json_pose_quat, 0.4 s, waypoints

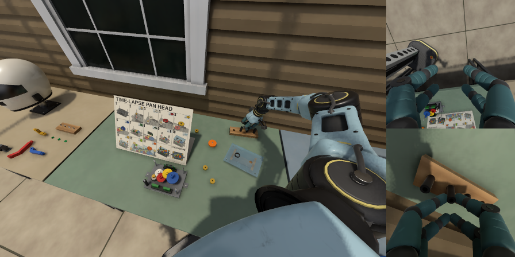R 454 -615 59, 24 -4 -97, 17 99 0, 8, tips 19 -11 130, 19 13 131, -19 5 128, -19 -7 128. L 236 471 372, 0 0 -100, 82 57 0, 40, tips 19 28 131, 19 -28 131, -19 -28 131, -19 27 131. Base. Head -30 48. Camera 120 -40 676, 58 -33 -74, -50 -87 0
{"right": {"position": [0.454, -0.615, 0.059], "rotation": [0.120, 0.085, 0.989, -0.010], "gripper": 0.008, "thumb": [0.019, -0.011, 0.130], "index": [0.019, 0.013, 0.131], "middle": [-0.019, 0.005, 0.128], "ring": [-0.019, -0.007, 0.128]}, "left": {"position": [0.236, 0.471, 0.372], "rotation": [0.002, 0.462, 0.887, 0.001], "gripper": 0.040, "thumb": [0.019, 0.028, 0.131], "index": [0.019, -0.028, 0.131], "middle": [-0.019, -0.028, 0.131], "ring": [-0.019, 0.027, 0.131]}, "base": [0.000, 0.000, 0.000], "head": [-0.524, 0.838]}

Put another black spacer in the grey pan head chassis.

{"right": {"position": [0.454, -0.605, 0.105], "rotation": [0.120, 0.077, 0.990, -0.009], "gripper": 0.000, "thumb": [0.019, -0.002, 0.127], "index": [0.019, -0.001, 0.125], "middle": [-0.019, -0.002, 0.125], "ring": [-0.019, -0.001, 0.125]}, "left": {"rotation": [0.001, 0.462, 0.887, 0.000], "ring": [-0.019, 0.029, 0.131]}}
